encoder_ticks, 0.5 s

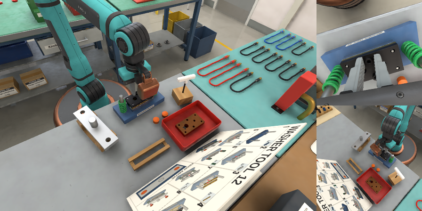R joints -19 -18 120 0 77 19, 452 136 76, 2 1 -100, -1 100 1, 19. Camera 892 -63 575, -51 37 -77, 52 85 6
1829,1847,3410,2048,2923,2259,19

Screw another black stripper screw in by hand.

1832,1848,3410,2050,2924,1805,19
